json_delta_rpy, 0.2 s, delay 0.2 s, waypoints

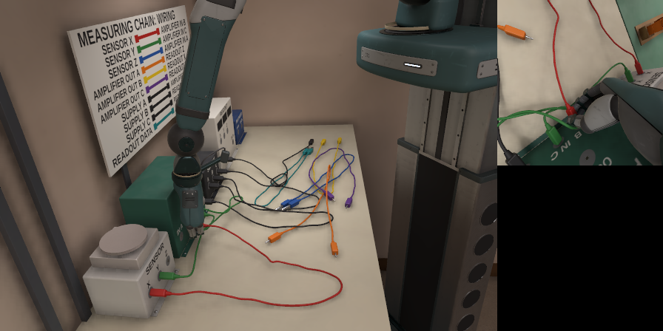R 556 -124 52, -4 -60 -80, 28 76 -59, 7, tips 20 38 124, 24 61 125, 9 59 127. Base. Camera 660 646 567, -28 -85 -44, -93 35 -9

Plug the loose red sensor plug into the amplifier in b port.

{"arm": {"position": {"x": 16.1, "y": -8.3, "z": 0.0}, "rotation": {"roll": 0.1, "pitch": -0.7, "yaw": -0.1}, "grip": 0.00, "thumb": {"thumb_x": 0.3, "thumb_y": 35.5, "thumb_z": -18.8}, "index": {"index_x": -2.9, "index_y": -15.9, "index_z": -6.2}, "middle": {"middle_x": -4.9, "middle_y": -22.2, "middle_z": -12.1}}}
